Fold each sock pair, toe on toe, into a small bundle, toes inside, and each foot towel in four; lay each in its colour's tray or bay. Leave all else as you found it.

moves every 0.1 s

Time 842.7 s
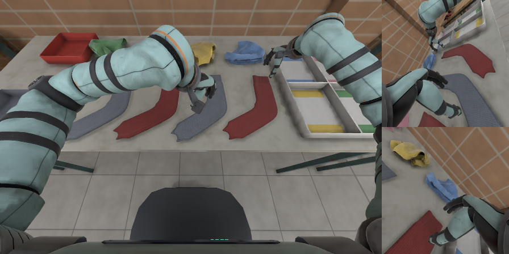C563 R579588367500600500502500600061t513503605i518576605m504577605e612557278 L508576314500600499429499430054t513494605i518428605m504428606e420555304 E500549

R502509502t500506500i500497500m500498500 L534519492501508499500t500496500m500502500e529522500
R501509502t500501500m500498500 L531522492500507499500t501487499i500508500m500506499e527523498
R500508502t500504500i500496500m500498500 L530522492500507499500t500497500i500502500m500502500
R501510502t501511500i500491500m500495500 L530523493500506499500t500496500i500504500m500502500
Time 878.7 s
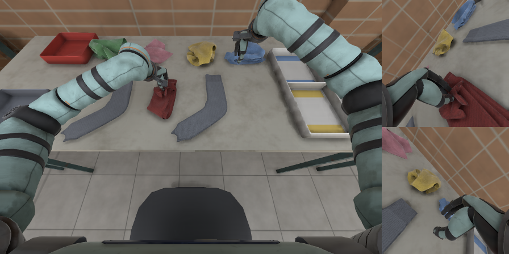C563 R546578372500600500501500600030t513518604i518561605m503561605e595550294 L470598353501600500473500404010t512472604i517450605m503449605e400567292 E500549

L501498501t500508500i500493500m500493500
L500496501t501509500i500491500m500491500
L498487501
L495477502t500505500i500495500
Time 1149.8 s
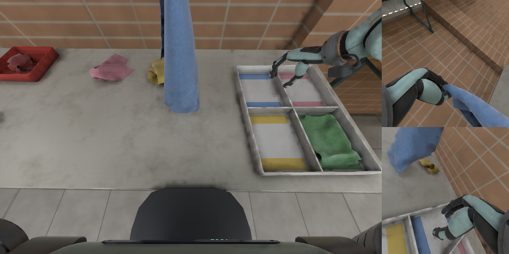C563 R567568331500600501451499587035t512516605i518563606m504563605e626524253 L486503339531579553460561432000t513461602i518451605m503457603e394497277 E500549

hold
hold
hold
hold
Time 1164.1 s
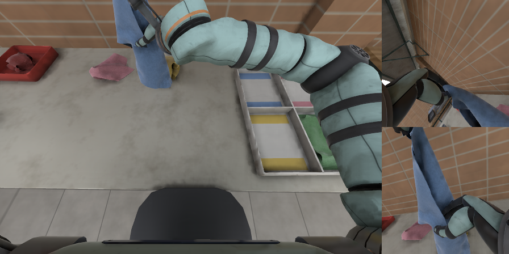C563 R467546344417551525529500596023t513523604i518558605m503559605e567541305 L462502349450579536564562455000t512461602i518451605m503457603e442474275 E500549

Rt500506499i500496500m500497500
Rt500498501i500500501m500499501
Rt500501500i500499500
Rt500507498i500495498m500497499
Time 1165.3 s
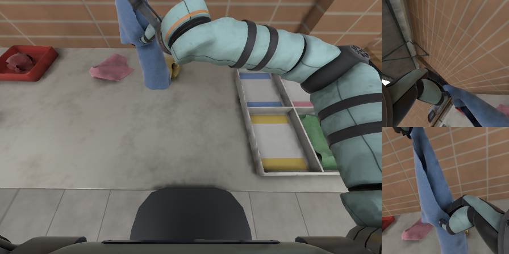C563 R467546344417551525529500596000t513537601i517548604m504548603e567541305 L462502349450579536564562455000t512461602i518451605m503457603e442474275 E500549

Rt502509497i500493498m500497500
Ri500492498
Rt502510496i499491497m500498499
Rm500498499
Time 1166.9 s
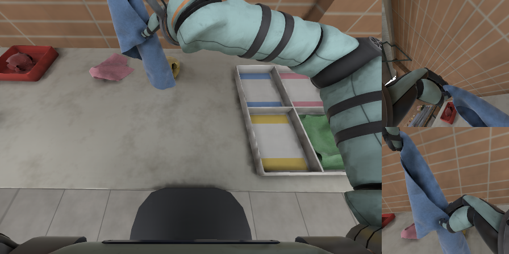C563 R469542344419554522525498597000t512538602i517548605m503546603e570537305 L457503349470585543555553435000t512461602i518451605m503457602e420477274 E500549

R506490499500498496500m501497499 L488500498497516494500
R505490499501498496500 L489500497497516494500
R505490499501498497500 L488500497497517493500
R506490499500497497500 L489500498497517493500
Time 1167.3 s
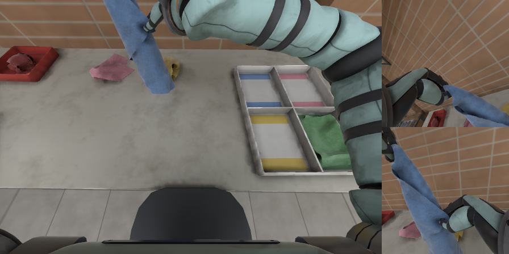C563 R472539344421558520522496598000t513538602i517548605m504546604e572533304 L452504348489589545540545420000t512461602i518451605m503457602e402485273 E500549

R506490499500497497500 L489500498497517494500
R506490498501498497500 L489500498496517494500
R506487497502498495500 L490501498496516493500
R507482496502497492500 L493503497496515492500
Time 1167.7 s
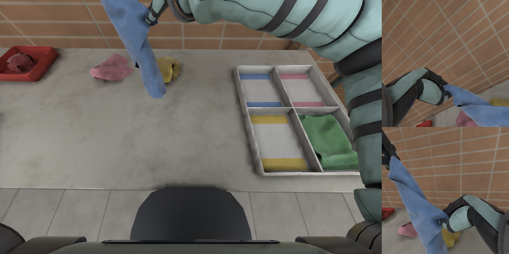C563 R475534343425564517517493598000t513538602i518548605m504546604e574529303 L448505348511592539520536409000t512461602i518451605m503458602e390494269 E500549

R508479497503496489500 L495505496496515492500
R509478498503496489500 L496506496495515492500
R508477498503496489500 L496507496495516491500
R507477498503496489500 L496507496496516491500
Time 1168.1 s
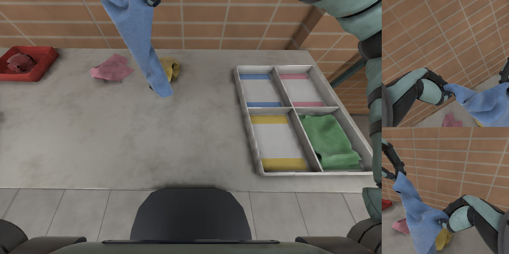C563 R478525343436575516509486599000t513538602i518548605m504546604e574520301 L446509346531591527502528404000t513461602i518451605m503458602e382501265 E500549

R507477498503496489500 L496506497496515492500
R508477497504496489500 L496506497495515492500
R509477497504496489500 L496506497495515492500
R508478498503497489500 L497506497496515492500
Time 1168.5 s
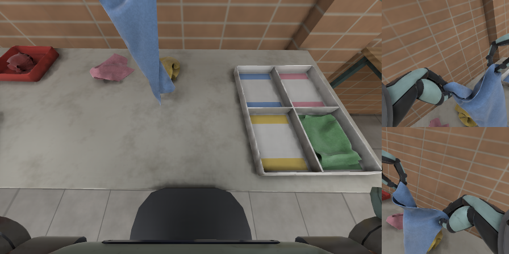C563 R482515342449584517500481598000t512538602i518548605m504546604e573511299 L444512345546588512482522404000t513461602i518450605m503458602e378506263 E500549

R506484498502498493500 L498504498497511494500
R503493498501499497500
hold
L502498499500501500500
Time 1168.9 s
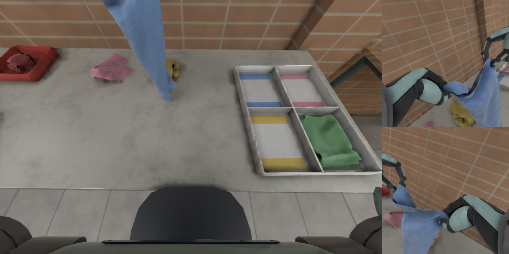C563 R483513342453587517498480598000t512538602i518548605m504546604e572508298 L444513345550586507476521405000t513461602i518450605m503458602e377508263 E500549

hold
hold
hold
hold
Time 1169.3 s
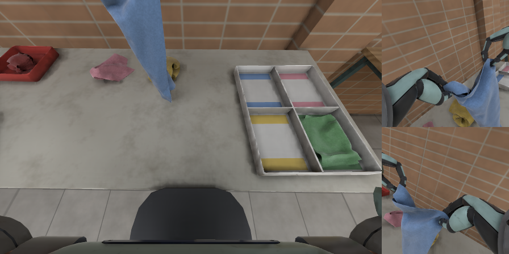C563 R483513342453587517498480598000t512538602i518548605m504546604e572508298 L444513345551586506476521405000t513461602i518450605m503458602e377508263 E500549

L502498498
R503498499 L504498498
L504498499
hold
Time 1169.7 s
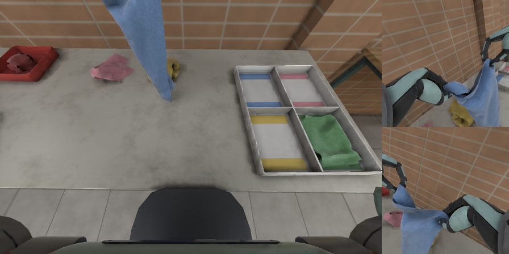C563 R483513342453587517498479598000t512538602i518548605m504546604e572508298 L445513345551586506476521405000t513461602i518450605m503458602e377508264 E500549

hold
hold
hold
hold
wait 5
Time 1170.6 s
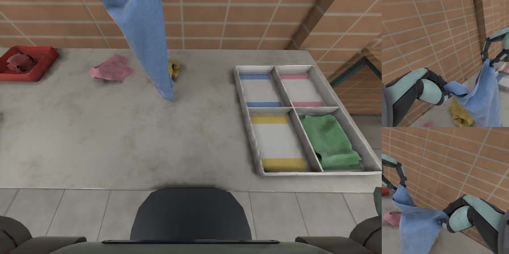C563 R483513342453587517498480598000t512538602i518548605m504546604e572508298 L445513345551586506476521405000t513461602i518450605m503458602e378508264 E500549

hold
hold
hold
hold
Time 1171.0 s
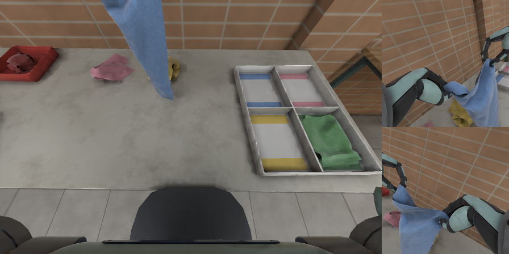C563 R483513342453587517498479598000t512538602i518548605m504546604e572508298 L445513345551586506476521405000t513461602i518450605m503458602e378508264 E500549

hold
hold
hold
hold
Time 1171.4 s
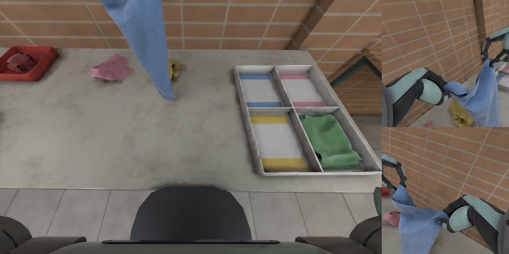C563 R483513342453587517498480598000t512538602i518548605m504546604e572508298 L445513345551586506476521405000t513461602i518450605m503458602e378508264 E500549

hold
hold
hold
hold
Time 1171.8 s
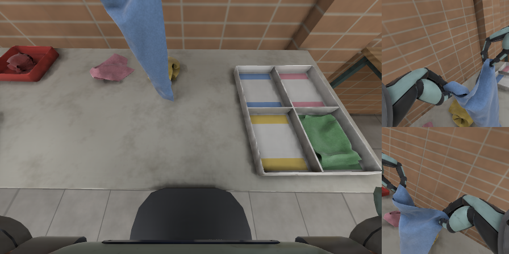C563 R483513342453587517498480598000t512538602i518548605m504546604e572508298 L445513345551586506476521405000t513461602i518450605m503458602e378508264 E500549

hold
hold
hold
hold
hold
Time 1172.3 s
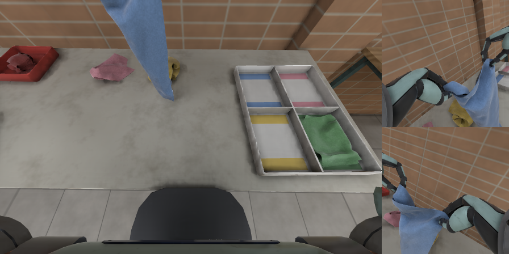C563 R483513342453587517498480598000t512538602i518548605m504546604e572508298 L445513345551586506476521405000t513461602i518450605m503458602e378508264 E500549

hold
hold
R499493499502502497500 L503504498498499497500
R496487499503504493500 L505510498497498494500
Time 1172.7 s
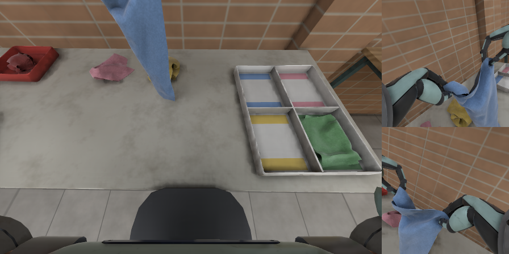C563 R482511342456588519499478598000t512538602i518548605m504546604e571507298 L445515345553584505478520405000t513461602i518450605m503458602e377508263 E500549

R495485498503505491500 L505512498497498493500
R495486498503505491500 L505511498496498493500
R496487498503505492500 L507511498496497494500
R497486498503505492500 L508512498496498494500
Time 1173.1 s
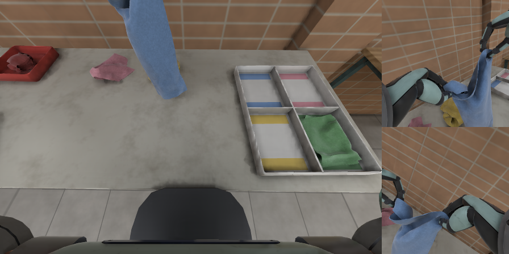C563 R481506342470592526503474597000t512538602i518548605m504546604e563499295 L448520344561579503483516403000t513461602i518450605m503458602e376510263 E500549

R497487497503505492500 L508511498496498493500
R496487497504505492500 L507511498497498493500
R496486498504505492500 L506511497497498493500
R496486498503505491500 L506511498496498493500
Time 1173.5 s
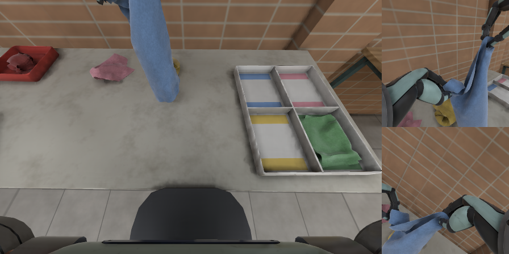C563 R479500342485594532507469595000t512538602i518548605m504546604e555493292 L451526344570572500488512402000t513461602i518450605m503458602e375512262 E500549

R497486497503505491500 L507511498496498493500
R498487497503505493500 L506510497497498494500
R499491498502503496500 L504506497498498496500t501495498i500509497m500497501
Lt500505501i500502499m500493502
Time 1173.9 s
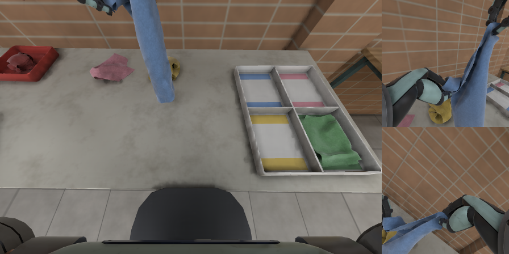C563 R478497342495594535509466594000t512538602i518548605m504546604e547489288 L453530343575566499491509401000t513461602i518450605m503457602e374514262 E500549

Lt500513502i500497500m500490502
Lt500514502i500496500m500491502
L502498499t500511502
Li500497501m500497501
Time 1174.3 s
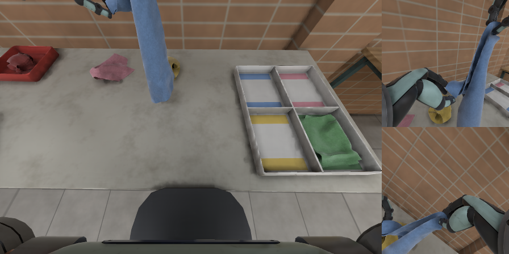C563 R478496342495594535509466593000t512538602i518548605m504546604e547489288 L453530343575566499491509401015t513475604i518447605m503447605e374514262 E500549

Lt500508500i500493500m500493500
Li500493500m500493500
Lt500505500
hold
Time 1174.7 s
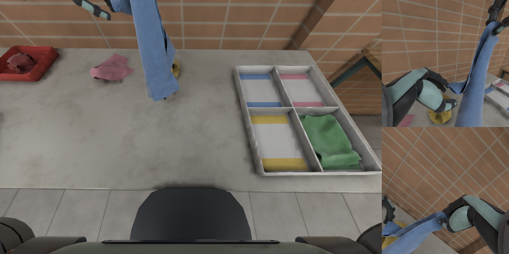C563 R478496342495594535509466593000t512538602i518548605m504546604e547489288 L453530343575566499491509401028t513481604i518440605m503440605e374514262 E500549

hold
Lt500502500i500498500m500498500
Lt500507500i500493500m500493500
hold
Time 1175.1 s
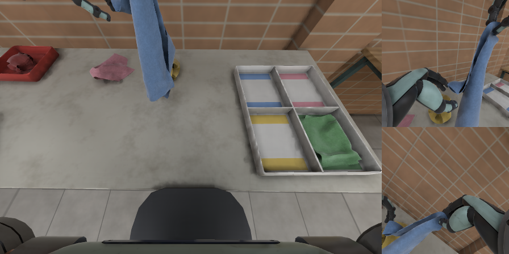C563 R478496342495594535509466593000t512538602i518548605m504546604e547489288 L453530343575566499491509401037t512485604i518436605m503436605e374514262 E500549

Lm500495500
hold
hold
L500499499m500501500
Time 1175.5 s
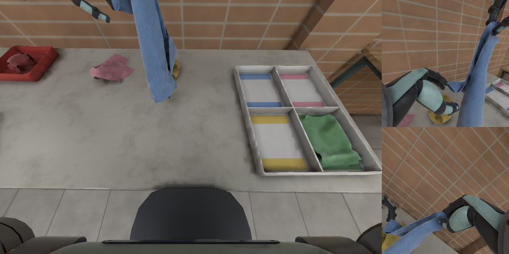C563 R478496342495594535509466593000t512538602i518548605m504546604e547489288 L453530343575566499491509401043t512488604i518433605m503433605e374514262 E500549

L494504498499499499500
L487510496498498497500t500499500m501500500
L484513495498498495500t501495500i500503500m500501500
L484514495498498495500t500498500i500502500m500502500
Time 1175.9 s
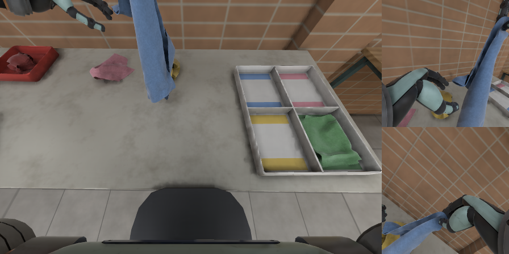C563 R478496342495594535509466593000t512538602i518548605m504546604e547489288 L447535342579562500495506400040t513486604i518434605m504434605e372516258 E500549

L484513496498498496500t500496500i500503500
L485513496498498496500t500499500
L485513496497498496500t500497500i500502500
L484513496497498496500t500499500m500502500
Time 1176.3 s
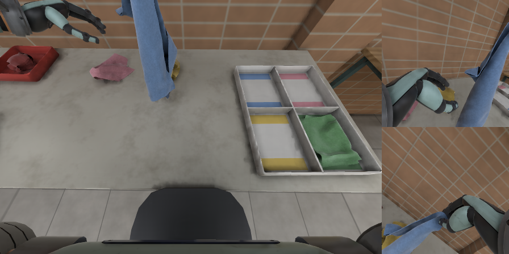C563 R478496342495594535509466593000t512538602i518548605m504546604e547489288 L441541341582557500498503400036t513485604i518436605m504435605e369518253 E500549

L483513496498498496500t500496500i500503500m500501500
L484512496498499496500t500501500i499500500m500501500
L491507497
Li500499500
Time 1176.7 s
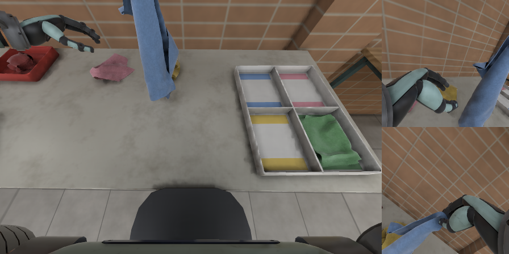C563 R478496342495594535509466593000t512538602i518548605m504546604e547489288 L434546340585552500500500400034t513484605i517437605m504436605e368519249 E500549

L501499499
hold
hold
hold
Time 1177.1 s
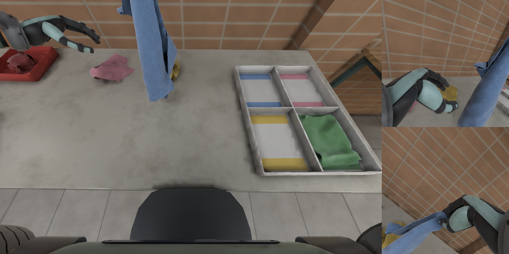C563 R478497342495594535509466593000t512538602i518548605m504546604e547489288 L434546340585553500499500400035t513485605i518437605m504436605e368519249 E500549

hold
hold
hold
hold
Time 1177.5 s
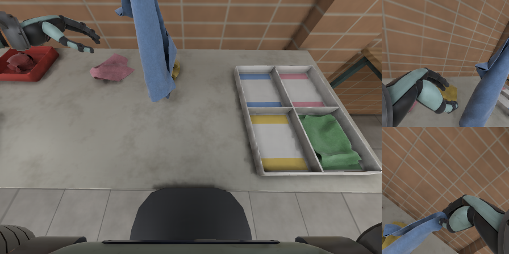C563 R478497342495594535509466593000t512538602i518548605m504546604e547489288 L434546340585553500499500400035t513485605i518437605m504436605e368519249 E500549

hold
hold
L501498499500499500500
hold
